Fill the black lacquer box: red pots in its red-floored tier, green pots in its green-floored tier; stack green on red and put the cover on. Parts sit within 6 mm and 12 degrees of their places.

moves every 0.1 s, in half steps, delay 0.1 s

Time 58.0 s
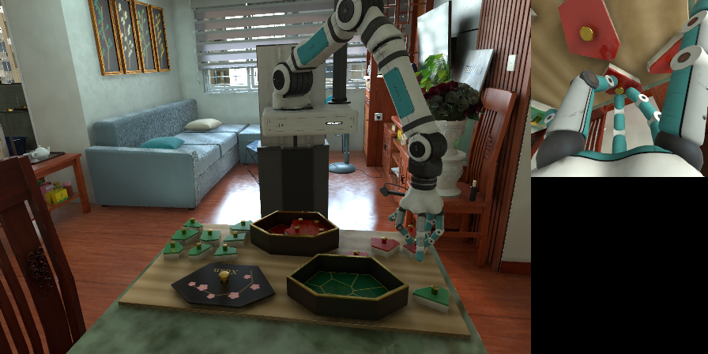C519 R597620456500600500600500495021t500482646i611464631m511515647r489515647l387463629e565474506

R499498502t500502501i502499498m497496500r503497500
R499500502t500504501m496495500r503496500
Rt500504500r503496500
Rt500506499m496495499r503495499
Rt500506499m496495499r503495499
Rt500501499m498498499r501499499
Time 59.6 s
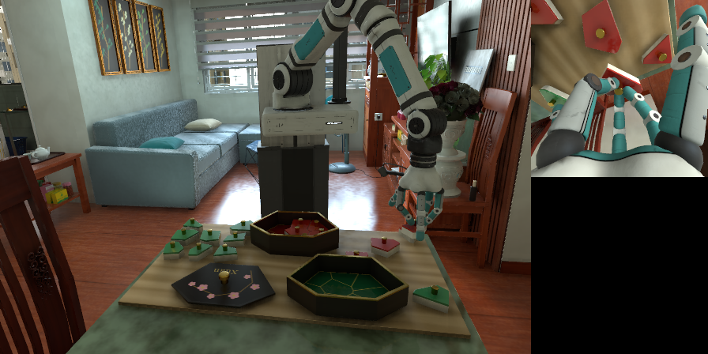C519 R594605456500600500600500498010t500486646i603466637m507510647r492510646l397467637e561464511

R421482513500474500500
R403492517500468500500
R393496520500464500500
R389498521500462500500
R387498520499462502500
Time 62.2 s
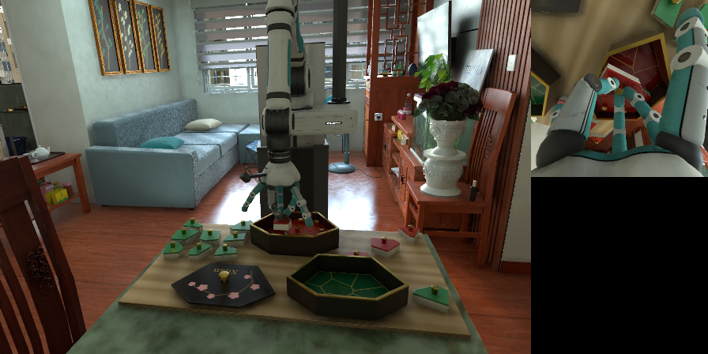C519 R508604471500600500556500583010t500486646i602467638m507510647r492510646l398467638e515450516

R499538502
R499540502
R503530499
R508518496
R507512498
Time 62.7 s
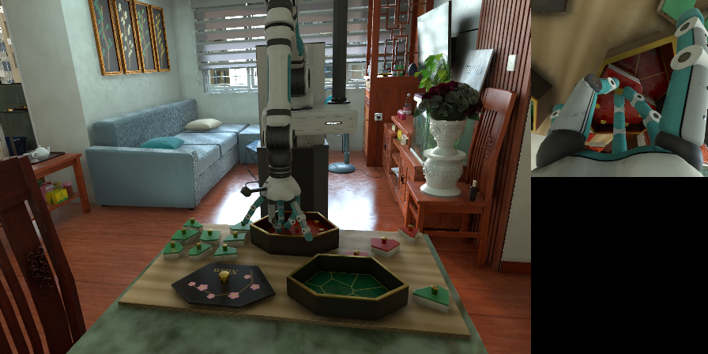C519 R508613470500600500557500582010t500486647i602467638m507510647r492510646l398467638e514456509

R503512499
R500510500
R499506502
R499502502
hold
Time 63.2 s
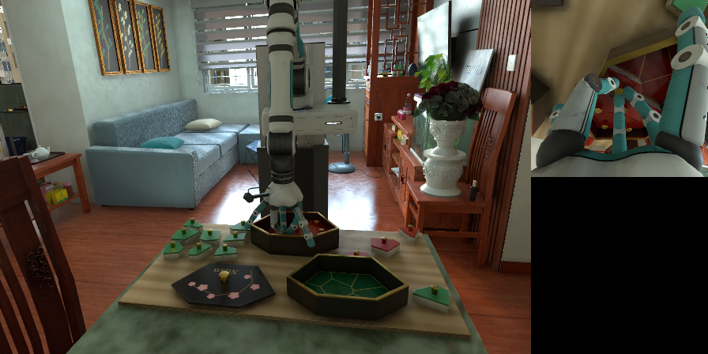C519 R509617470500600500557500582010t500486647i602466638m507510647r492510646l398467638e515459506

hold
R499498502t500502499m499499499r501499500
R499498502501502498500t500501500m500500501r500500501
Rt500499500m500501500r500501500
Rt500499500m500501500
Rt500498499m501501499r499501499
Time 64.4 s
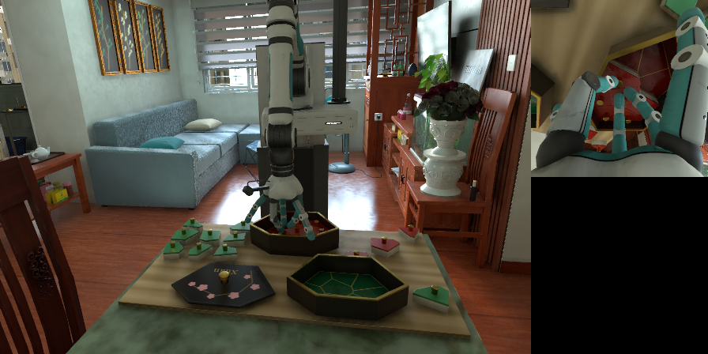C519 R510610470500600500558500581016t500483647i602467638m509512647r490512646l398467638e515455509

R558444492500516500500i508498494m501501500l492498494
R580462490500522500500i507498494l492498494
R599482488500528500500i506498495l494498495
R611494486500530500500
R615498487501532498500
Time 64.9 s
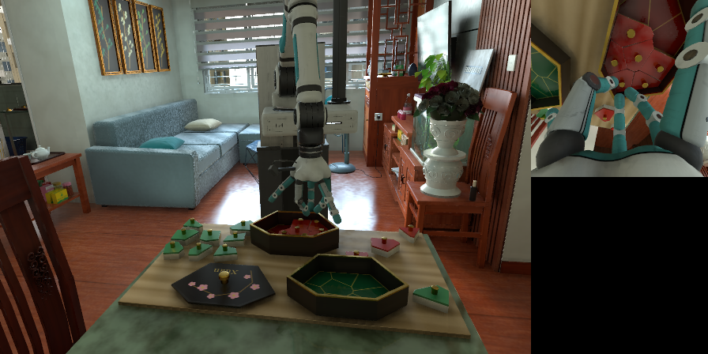C519 R531600467499600500573501568017t500484647i612464630m510513647r490513646l389464630e526448517

R617498488501532498500l499500499
R615498487501532498500
R613498486499532497500
R601500489499530497500
R588500490501524498500
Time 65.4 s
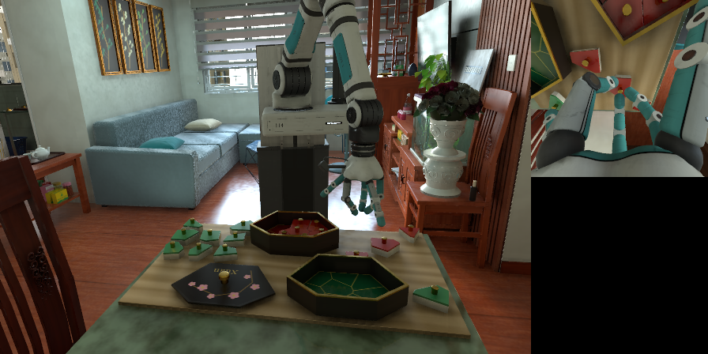C519 R563600463499600500590501543017t500484647i613463629m510513647r490513646l388464629e543451516

R563498494501518498500
R540498495499512497500
R520498498499506497500
R508498501
R504498501500502500500
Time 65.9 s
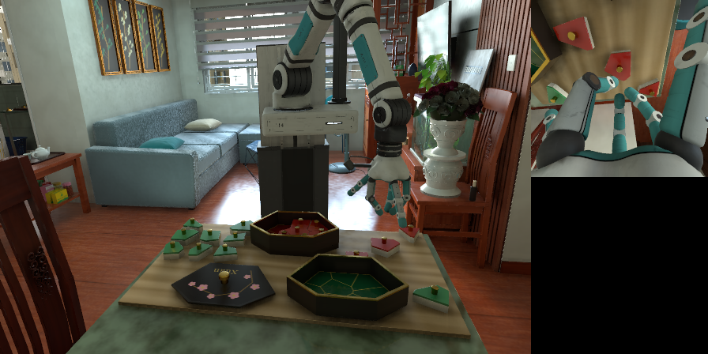C519 R576600461500600500595500531017t500484647i613463629m510513647r490513646l388464629e550454516

hold
hold
hold
hold
R497518501t500498500m501502500r499502500
R497540503500502500500
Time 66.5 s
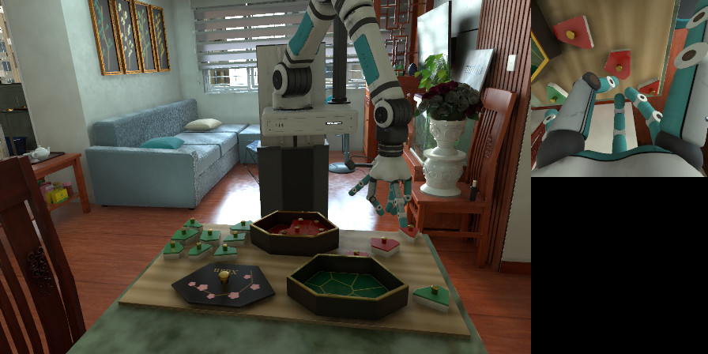C519 R577600461500600500595500530017t500483647i613463629m510513647r490513646l387464629e551455516

R497560501500504500500
R497568501
R497560501
R497546503
R497528501
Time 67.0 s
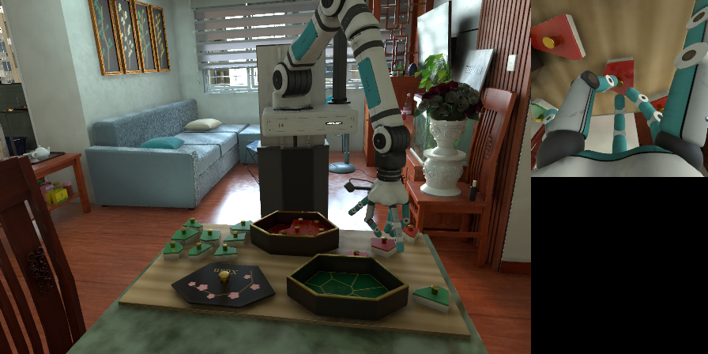C519 R576617461500600500596500528021t500482647i613463629m511515647r489515646l387464629e554465507

R499514502
R499506502
hold
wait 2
Rt500504500m498496500r502497500
Rt500505500m497495500r502496500
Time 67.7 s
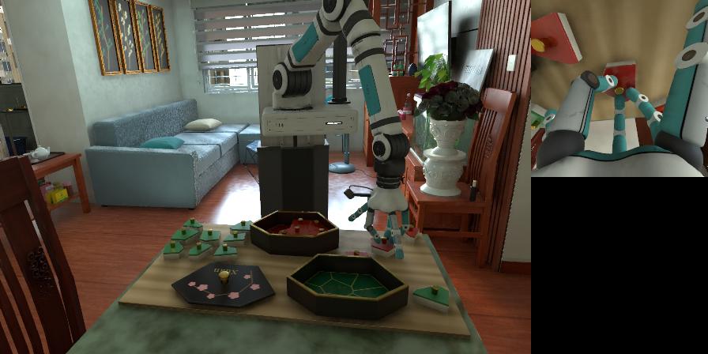C519 R576620461500600500596500528021t500482647i613463629m511515647r489515646l387464629e555468505

R497500501t500505500m497495500r503496500
Rt500505500m496495499r503496500
R499498502t500501500m499498499r503496500
Rt500502499m498497498r501499499
Rt500504497i498501502m497496497r501498498l504501503
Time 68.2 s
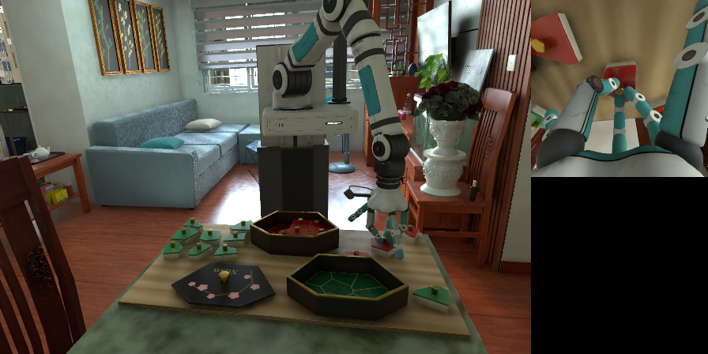C519 R576620461500600500596500528012t500486648i613463629m508511648r492511647l387464629e555468505

R497496503501502498500i496502503m497497498l506502505
R497490501i495502504
R497482501i495502504l504501503
R499472502i495502504r502498498l504501503
R499450502
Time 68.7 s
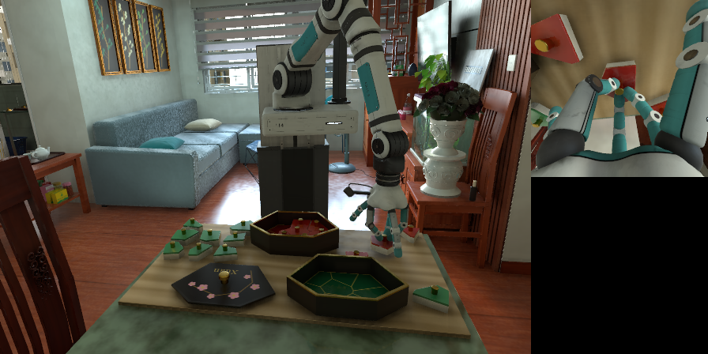C519 R576618461500600500596499527011t500487647i607465634m508511647r491511647l394465634e555467506

R497430503i495501504l503501503
R482432509500510500500
R465448515500522500500r502498499l503501502
R440468526500538500500
R417484537500552500500
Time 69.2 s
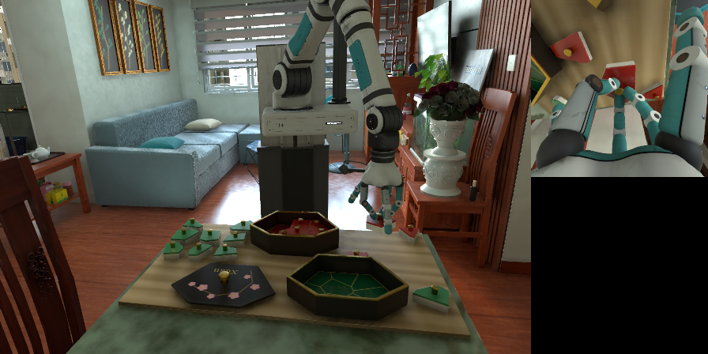C519 R571603463501600500599499516011t500487647i602467638m508511647r492511646l398467638e549456514

R400492546502564501500
R387496550502574501500
R382498552500578500500
R382500552500578500500
R382500552501576503500
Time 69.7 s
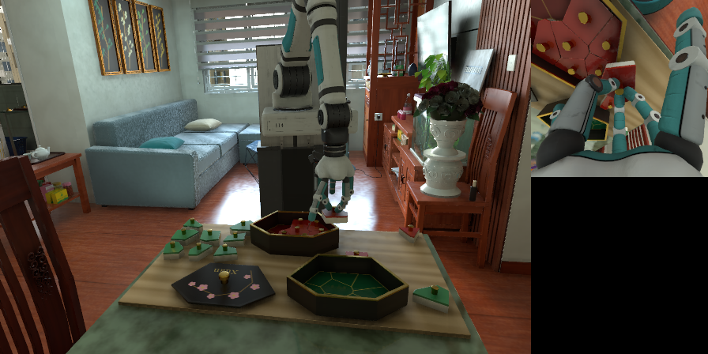C519 R542602476501600500587499451011t500487646i602467638m508511647r492511646l399467638e535448519

R382498552501574503500
R394498548499568502500
R410500541500560500500
R433498530502544501500
R455498518501528503500
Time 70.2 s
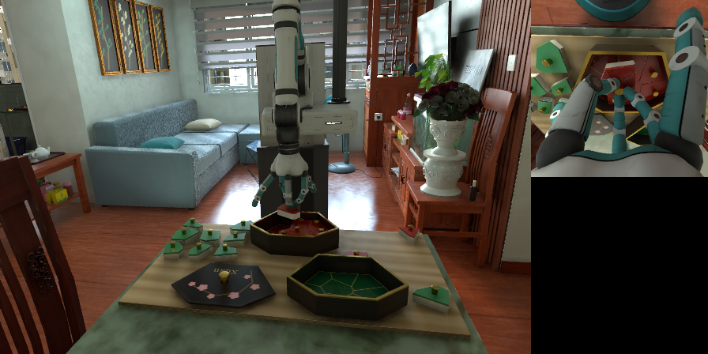C519 R513602488501600500540499408011t500487646i602467638m508511647r492511646l399467638e519444523

R477500511501514503500
R487500506499506502500
hold
Rm498496498
R499498502500500500500
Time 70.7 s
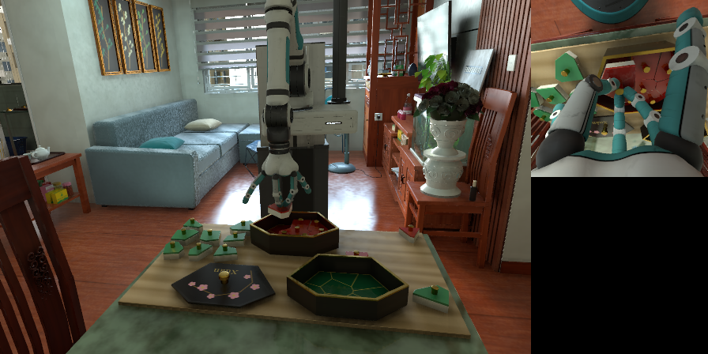C519 R509602490500600500530500405011t500487646i602467638m508511647r492511646l399467638e515444525

hold
hold
R500502500
R501508496500498500500
R501516498
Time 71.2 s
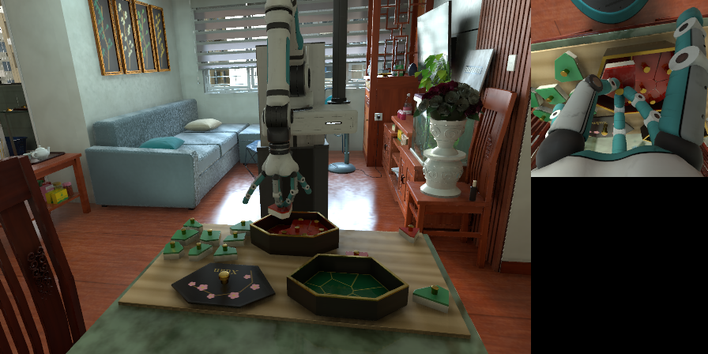C519 R509603490500600500530500405011t500487646i602467638m508511647r492511646l399467638e515444524

R499520502500498500500
R498522506
R497524508
R497528508
R499528504
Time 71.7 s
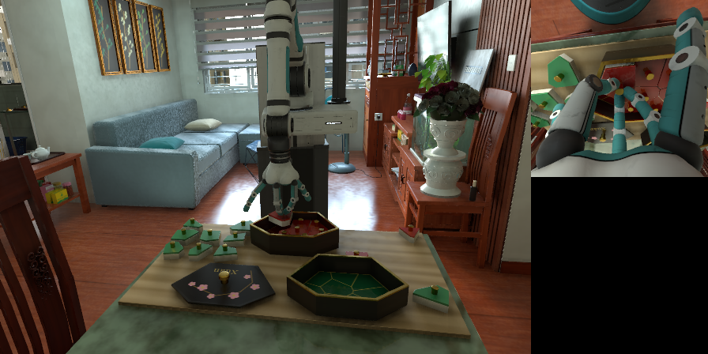C519 R509609490500600500531500405011t500487646i602467638m508511647r492511646l399467638e514448518

R499526502
R501524503
R501518503
R499512502
R499504502
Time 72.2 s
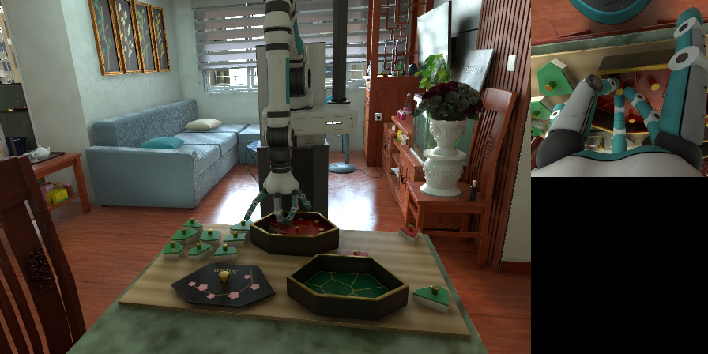C519 R509616491500600500531500405011t500487646i602467638m508511647r492511646l399467638e513454512

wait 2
Rt500502499m498497498r501498499
R499498502t500501500m499499500r500499500
Rt500499500m500501500r500501500
Rm501501500r500501500
Rr499501500
Rt500499500m501501500r499501500
R499496502t500497500m502503500r498503500
R499478502t500496500
R499458502i505499497m502503500r499502500l495499497
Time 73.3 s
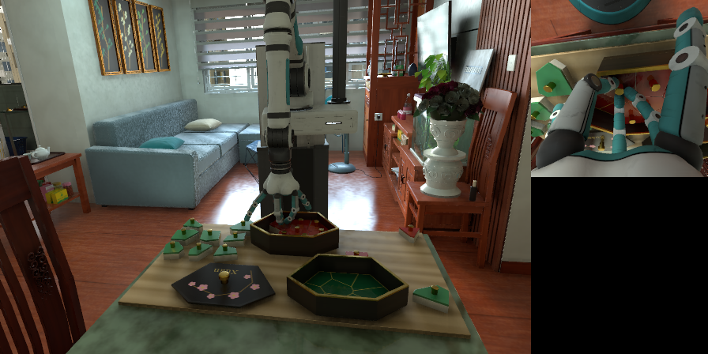C519 R509616491500600500531500405015t500485647i602467638m509512647r490513647l399467638e513454511

R513442500500498500500i508498494l492498494
R528434497500494500500i508498493l492497494
R553444493500492500500i506498494m500500499l493498494
R576462488500488500500i504498496
R596480487501484498500i503499497
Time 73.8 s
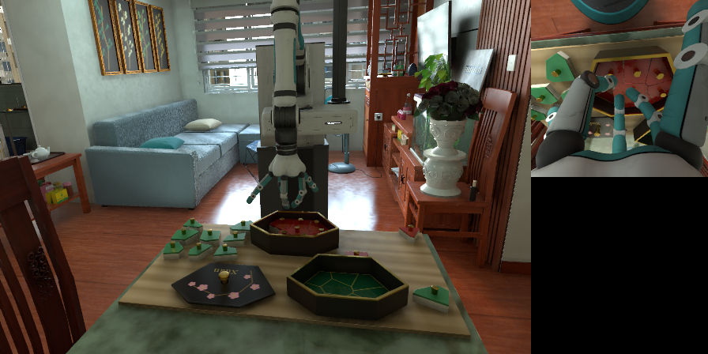C519 R516602490500600500535500406021t500481647i609465632m511515647r489515647l390464632e519443524

R607494484501482498500i502499498l498499499
R613500484501482498500
R615500485501482498500
R614498482499482497500
R613498484499480497500l499500499
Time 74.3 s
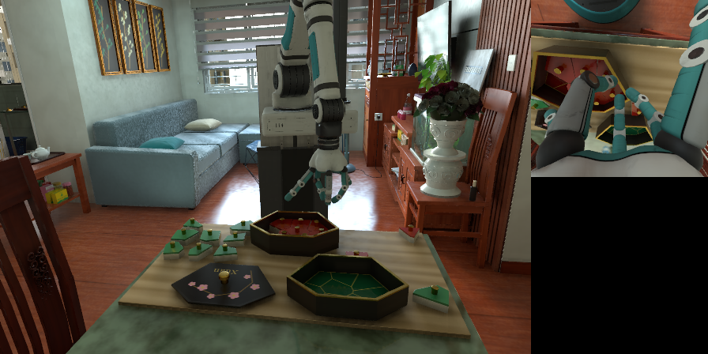C519 R545599485499600500550501413021t500481647i612463629m511515646r489515647l388464630e536444525

R613500484501480498500
R613500484501482498500
R613500484501482498500
R613498484499482497500l498499498
R603498485499482497500
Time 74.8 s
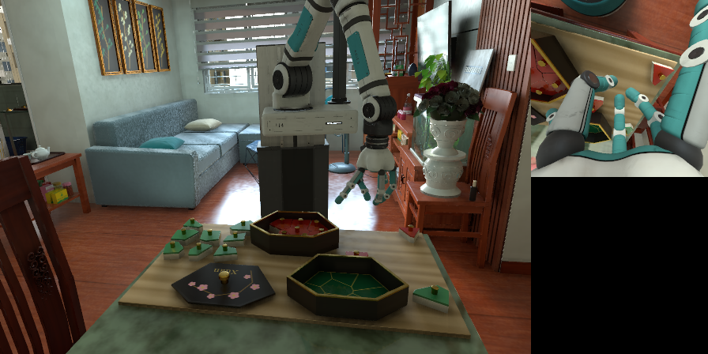C519 R577599481499600500564501424021t500481647i612463629m511515646r489515647l389464631e552448524

R587498488501484498500
R565500491501490498500l500500499
R542500494499494497500
R522498497499496497500
R508496501l496499497
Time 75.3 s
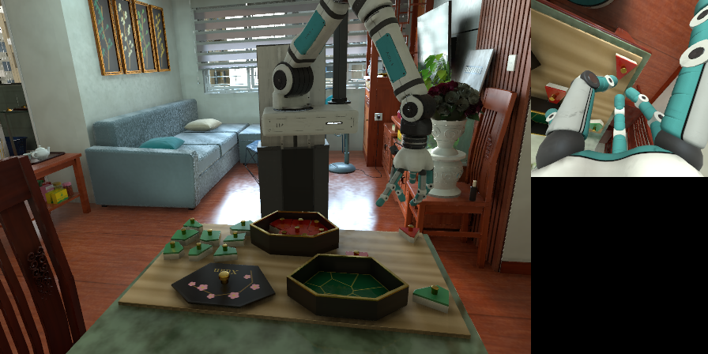C519 R599600477500600500573500432021t500481647i612463629m511515646r489515647l389464631e562454524

R504498501l496499496
hold
Rl499500499
hold
hold
R497518501
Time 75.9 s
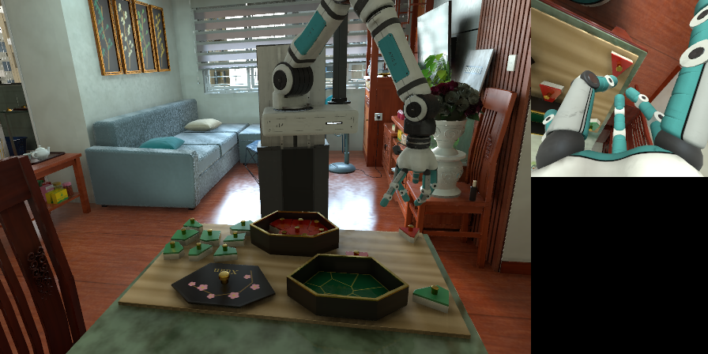C519 R601600477500600500574500432021t500481647i612463629m511515646r489515647l387464629e563454524

R499540502500498500500
R499560502
R499568504
R497560503
R497546501
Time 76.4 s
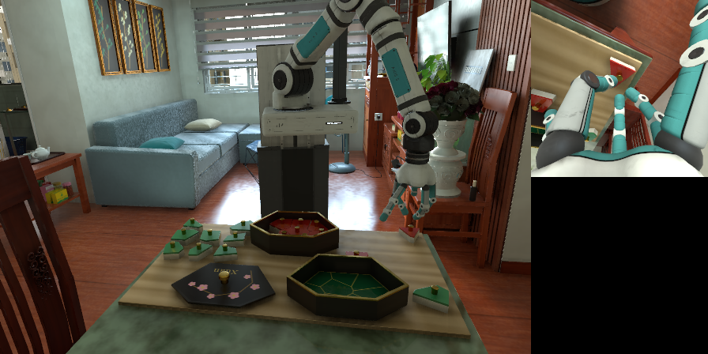C519 R601612477500600500574500433021t500481647i612463629m511515646r489515647l387464629e567462518

R497530501
R499514502
R499504502
hold
hold
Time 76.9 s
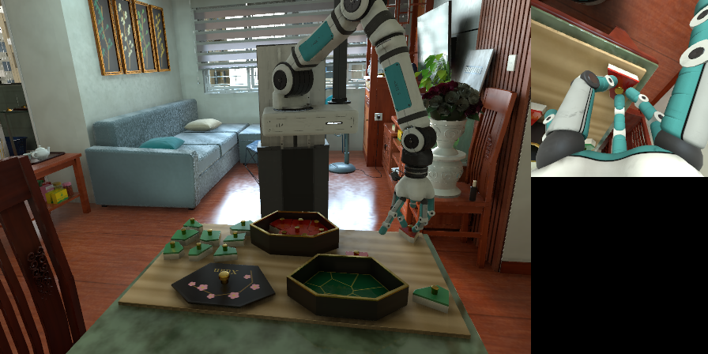C519 R601620477500600500574500433021t500481647i612463629m511515646r489515647l387464629e570467515

hold
Rt500504500m498498500r502497500
R497500501t500505500m497497500r503496500
Rt500505500m497497500r503496500
Rt500505500m497496500r503496500
R499498502t500502500m498496500
Rm500499500r501499499
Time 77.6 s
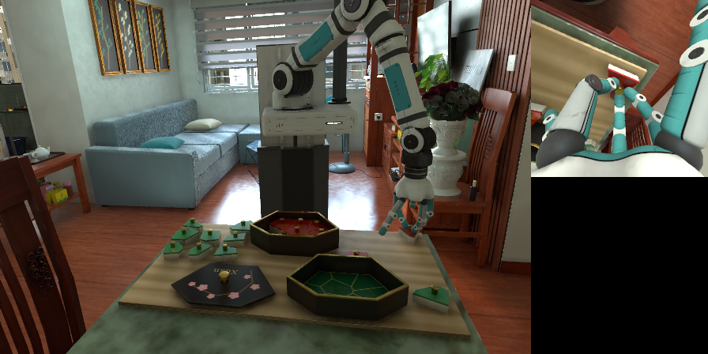C519 R601620477500600500574500433013t500486647i612463629m508512647r492512647l387464629e570468515

R499498502t500505497i499501502m499498498r502496497l502500502
R499496502i497501503l506501505
R499492502i495502504r502497498
R497482501t500504498i494502505
R497470501i494502505l505502504
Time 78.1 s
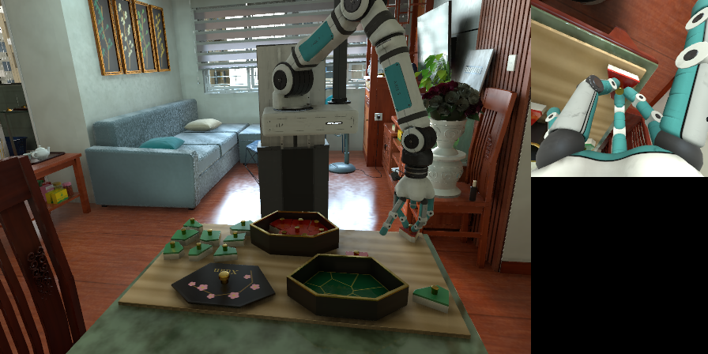C519 R601620477500600500574500433011t500487647i610464632m508511646r492511647l392464633e570467515

R497450503m498498498l505502504
R495432502i495502504
R483434500500498500500
R464446500502496501500
R435466499502492501500
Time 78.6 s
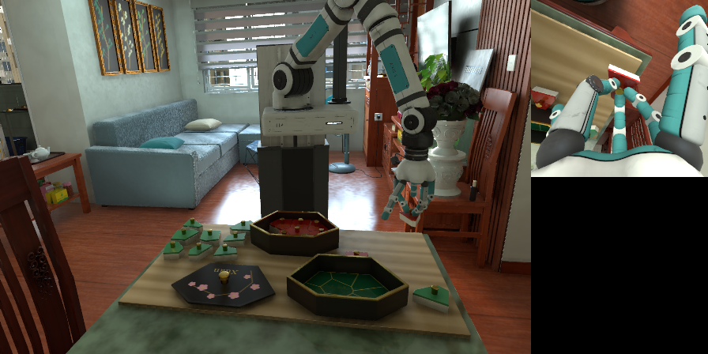C519 R599606477500600499575499434011t500487647i603467637m508512646r492511647l397466637e564458521

R410484498500488500500
R389494497500486500500
R377498495499484502500
R372498496499484502500
R372498498500484500500
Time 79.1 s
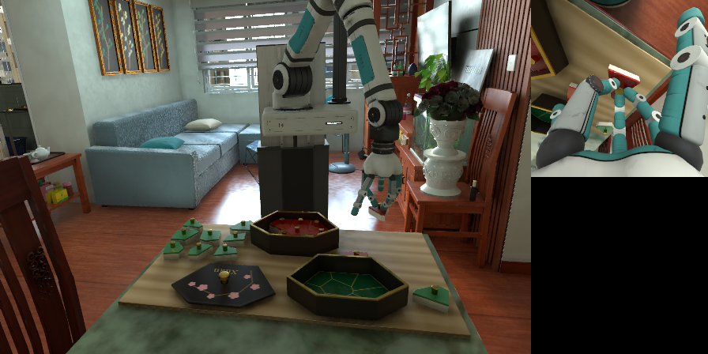C519 R574602476500600500582500443011t500487647i602467638m508512646r492511647l397467638e550450521

R372498498500484500500
R372498496499484502500
R370498495499484502500
R370500497499482502500
R370500495499482502500
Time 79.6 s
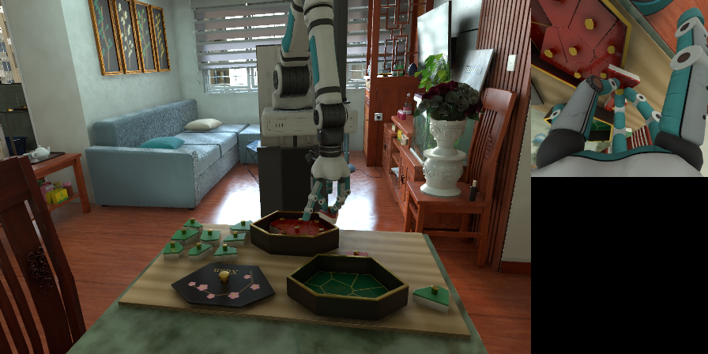C519 R538602474501600500590499456011t500487647i602467638m508512646r492511647l397467638e531447519

R372498496499484502500
R385498496499486502500
R401498498499488502500
R427498498499490502500
R452500498499494502500
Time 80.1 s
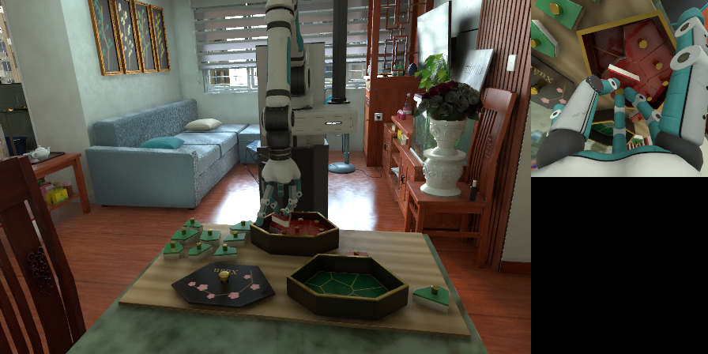C519 R506602473501600500595499470011t500487647i602467638m508512646r492511647l397467638e514448518

R473500497
R487498500
R495498502499500502500m498499500r502497498l501500501
hold
hold
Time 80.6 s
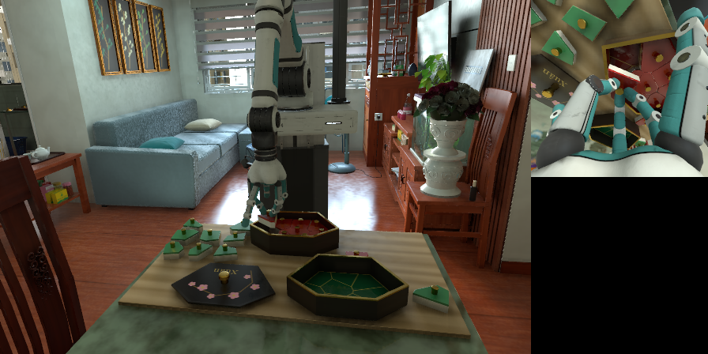C519 R499602473500600500596500473011t500487647i602467638m508512646r492511647l397467638e510449518

Rm498498499l499500499
hold
hold
R499504502r503496498l501500500
R500512500
